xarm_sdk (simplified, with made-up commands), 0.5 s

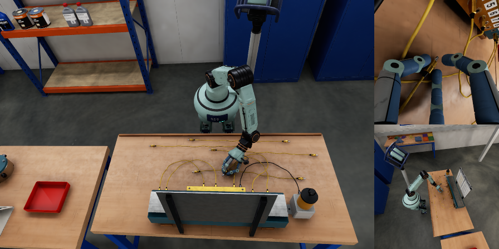R 522 39 22, 62 -57 -54, -38 -82 42, 21, tips 0 -19 147, 16 9 146, -16 9 147. Base. Camera 1204 -18 1310, -62 -11 -78, -6 99 -10
arm.set_servo_cartesian([521.5, 38.7, 21.7, 142.0, -46.7, 4.9])
arm.set_gripper_position(124)
arm.move_thumb(0.0, -18.8, 146.8)
arm.move_index(15.6, 8.9, 146.5)
arm.move_middle(-15.6, 9.5, 146.8)
base.move(0.0, 0.0, 0.0)

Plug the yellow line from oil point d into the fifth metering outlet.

arm.set_servo_cartesian([521.6, 38.5, 21.7, 142.0, -46.7, 4.8])
arm.set_gripper_position(56)
arm.move_thumb(0.0, -13.3, 146.9)
arm.move_index(11.2, 7.1, 146.7)
arm.move_middle(-11.2, 7.1, 146.9)
